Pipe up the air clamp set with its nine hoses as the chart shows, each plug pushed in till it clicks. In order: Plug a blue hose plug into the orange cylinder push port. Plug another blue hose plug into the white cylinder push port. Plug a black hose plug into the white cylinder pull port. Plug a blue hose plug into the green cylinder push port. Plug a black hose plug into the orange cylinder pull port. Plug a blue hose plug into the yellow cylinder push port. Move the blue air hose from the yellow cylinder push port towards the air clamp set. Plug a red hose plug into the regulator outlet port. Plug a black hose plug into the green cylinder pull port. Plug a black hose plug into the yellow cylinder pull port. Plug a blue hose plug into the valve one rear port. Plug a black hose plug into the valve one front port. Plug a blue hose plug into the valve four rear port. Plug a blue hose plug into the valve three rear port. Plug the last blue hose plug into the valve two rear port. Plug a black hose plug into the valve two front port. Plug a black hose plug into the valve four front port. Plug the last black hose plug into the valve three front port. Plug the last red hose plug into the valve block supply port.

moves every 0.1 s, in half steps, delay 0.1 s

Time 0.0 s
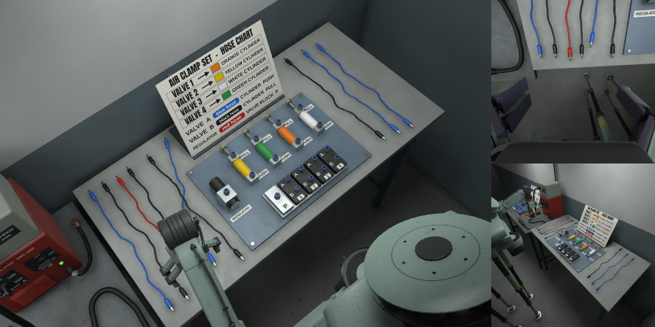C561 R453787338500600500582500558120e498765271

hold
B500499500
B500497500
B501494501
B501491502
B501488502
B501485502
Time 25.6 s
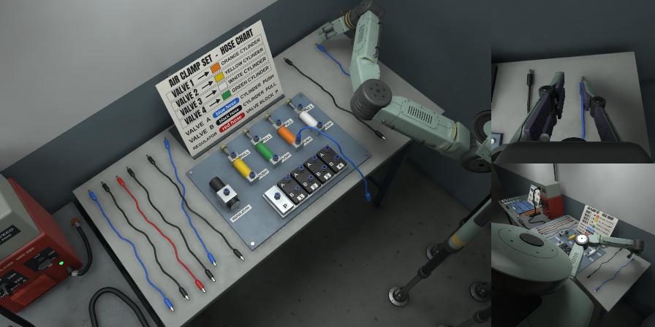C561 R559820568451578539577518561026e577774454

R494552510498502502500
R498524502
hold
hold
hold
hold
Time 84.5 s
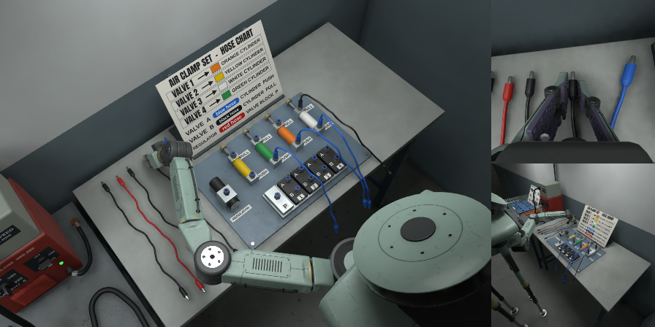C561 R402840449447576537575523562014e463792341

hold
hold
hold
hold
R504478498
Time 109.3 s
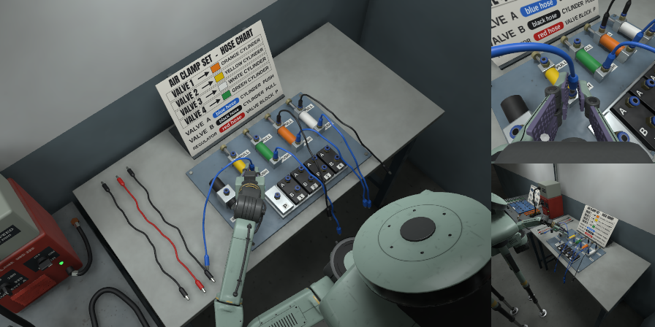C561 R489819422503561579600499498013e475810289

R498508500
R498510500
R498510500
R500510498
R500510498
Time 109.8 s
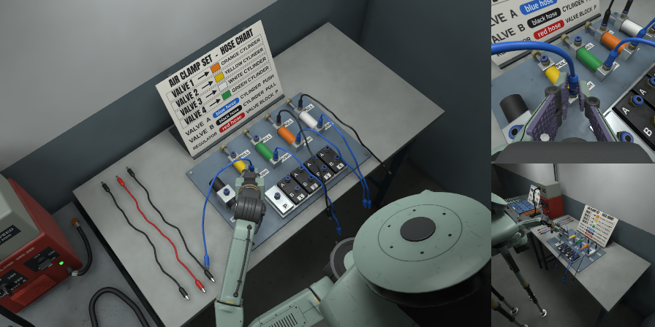C561 R488821422502561579600500498013e476812289

R500508500
R500508500498500500500
R500510500
R498512500
R498514500
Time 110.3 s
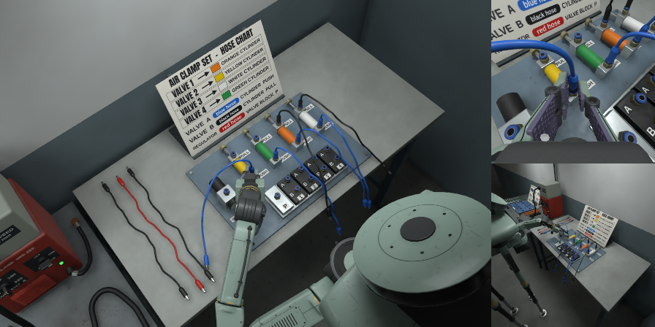C561 R489823422502562579600500498013e476813288

R498512500
R500514500
R500516500
R498518500
R498518500
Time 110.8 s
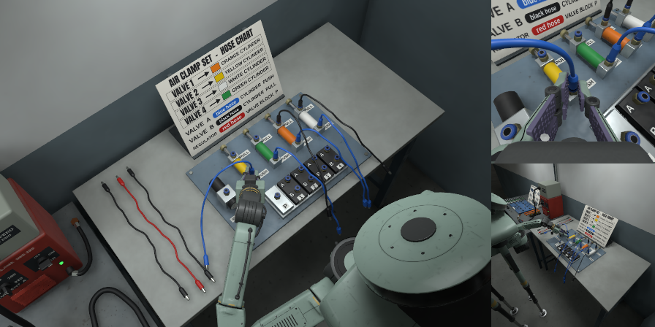C561 R489825422502561579600500498013e477815288

R498518500
R498522500
R498502502500500500500
R498502500496500500500
hold
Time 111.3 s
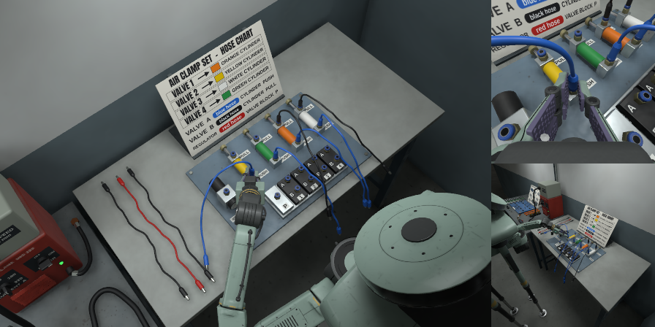C561 R489825422502560580600500497013e477817287

hold
hold
hold
hold
R498500500496498502500
R498498500
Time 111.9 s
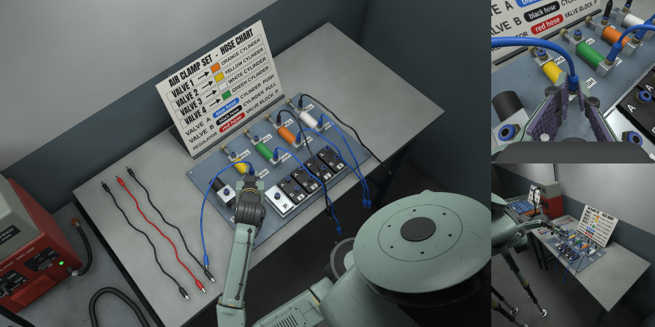C561 R489825422502561579600500497013e477816288

hold
R498498498500500500500
hold
hold
R498498500500500500515
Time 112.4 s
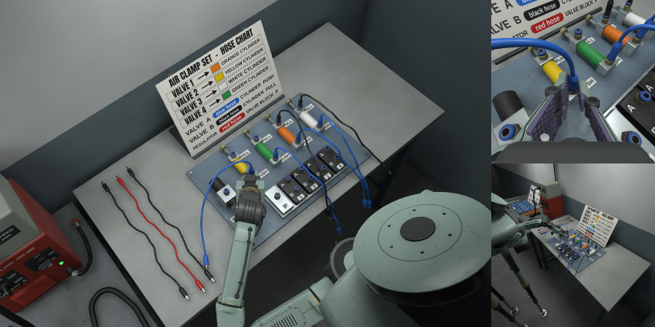C561 R489825422502562578600500497013e476815288

R498498500500500500512
R500500500
hold
R502498496
R500486482
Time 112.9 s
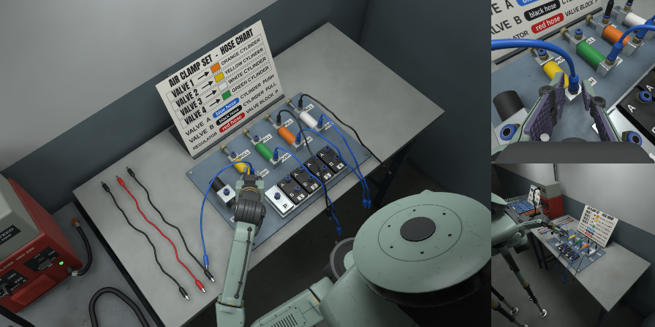C561 R488825422502562578600500497026e476815288

R498474466
R495462446498500502500
R491454432494500502500e533474448
R483456426484502502500e527450458
R475464430472506502513
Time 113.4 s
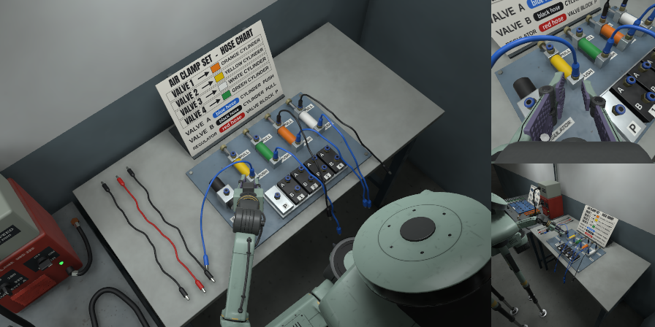C561 R487818411501563577600501498026e482812280

R469470434466508504500
R465476436466508504500
R461480436464508504500
R457486441464508502500e500436504
R451494443464508502500
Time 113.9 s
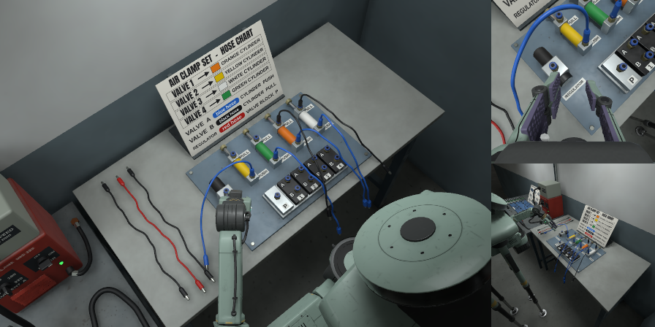C561 R478809392502584554599504491039e484797276

R445504445464508502500
R441514453464508502500
R437520459464508502500e486458528
R436530467466508502500e484464530
R434536473470508502500e480476534
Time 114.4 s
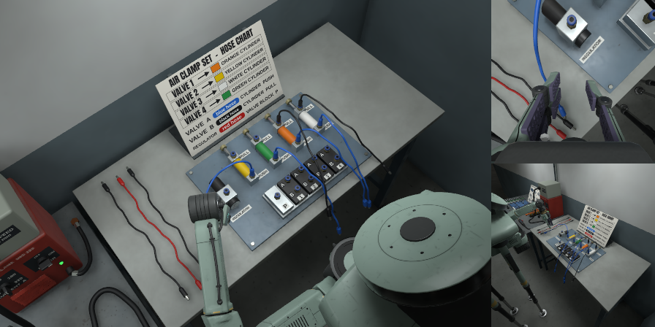C561 R462812379503597526598502482039e482785280

R440538481480506502500e484492524
R450534487490502502500
R470522490
hold
R498502500
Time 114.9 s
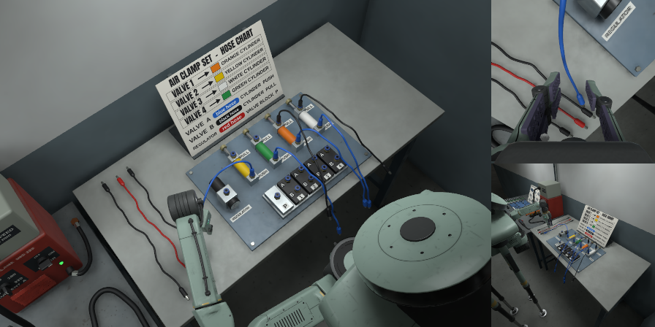C561 R450820375503599514598500479039e479783285

hold
hold
hold
R498516502500492500500
R494534506500482500500
R492546508500478498500
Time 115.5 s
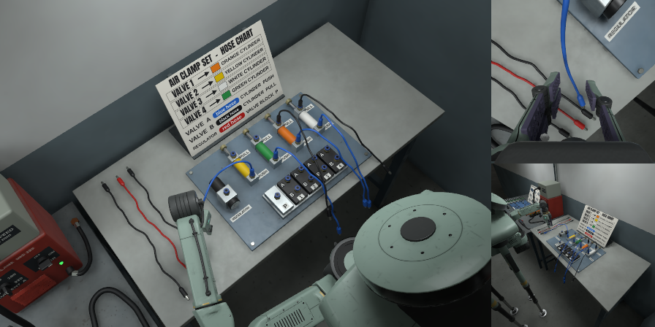C561 R450821375502599514598501481039e479784285

R494548508500478498500
R496544506500486500500e500512496
R500536504
R500526502
R500518502
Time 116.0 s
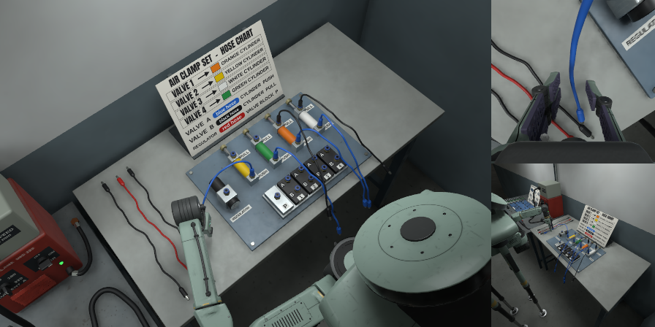C561 R449833377501599514600500495039e478788285

R500508502
hold
hold
R500500500500500500468
hold
hold
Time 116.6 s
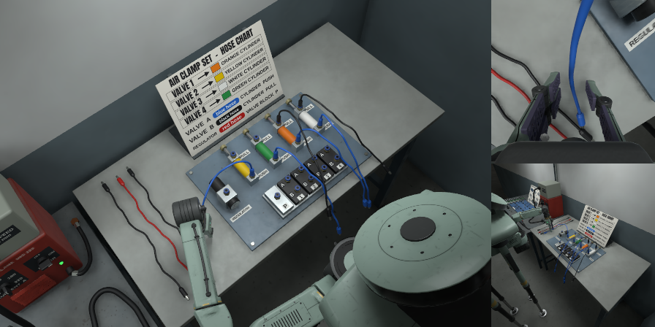C561 R449835378501599514600500495039e478789285

hold
hold
hold
hold
R500500500500500500497
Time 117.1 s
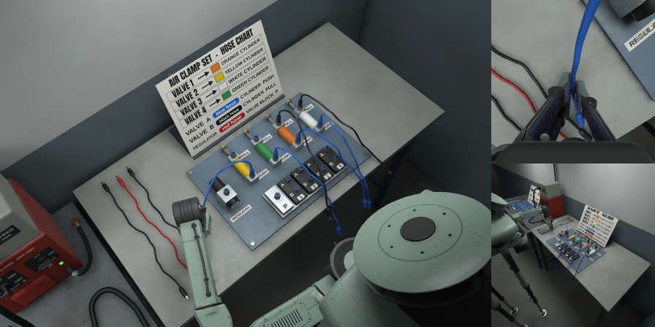C561 R449835378501599514600500495005e478789285

hold
hold
R500500500500500500507
hold
hold
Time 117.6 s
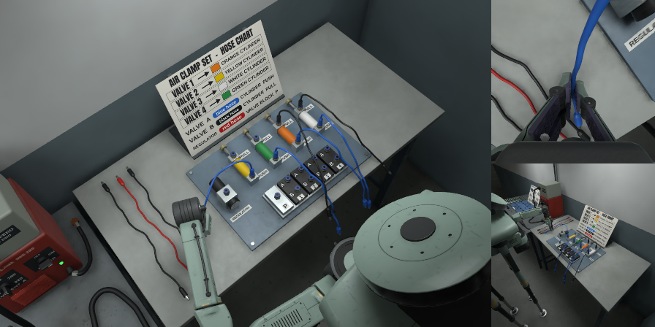C561 R449835378501599514600500495005e478789285

hold
hold
R520490492500498500500
R544478483498496500500
R568468479490492498500e518466484
R584464479484486494500e516450492
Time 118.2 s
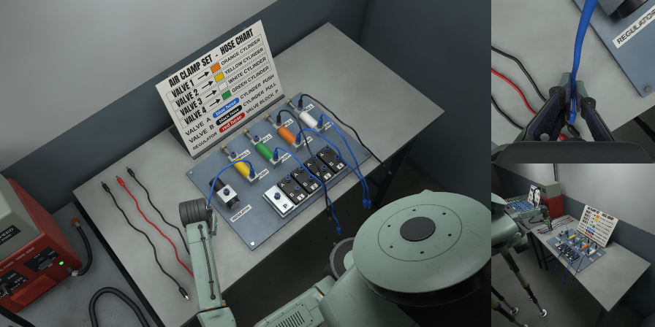C561 R455832375500599513600500497005e480788283

R594468481480480492500e512444502
R600476485480478492500e508448510
R600486491478480494500e502450518
R600496497478480494500e498448528
R600506501478480494500e494448536
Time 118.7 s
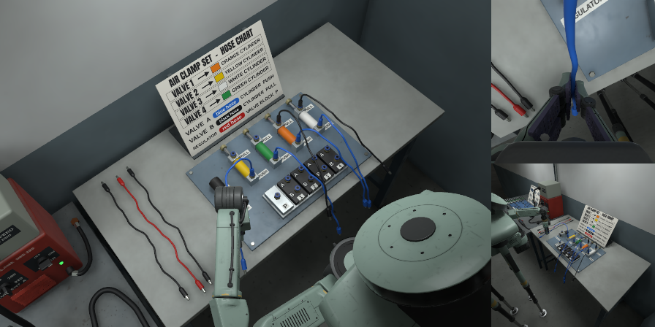C561 R480826371503600495599498515005e483775283

R602516503480480496500e493450544
R596530503482480496500e479482548
R582542501484484498500e465512550
R558548501490490498500
R534542500
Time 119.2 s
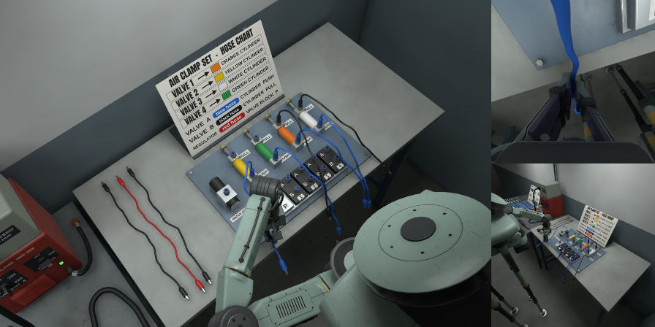C561 R504833371506598479595501531005e479767295

R518526500
hold
hold
hold
hold
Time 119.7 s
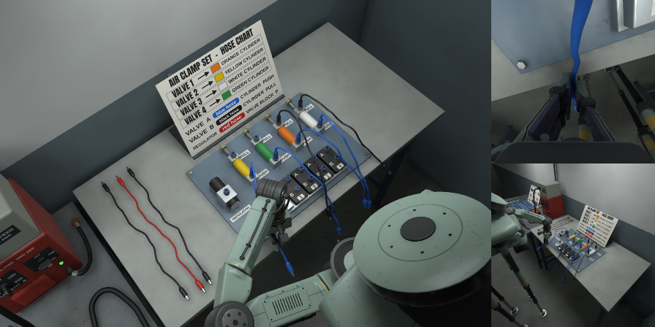C561 R507837370507598479595500532005e476769297

R500500500
hold
hold
hold
hold
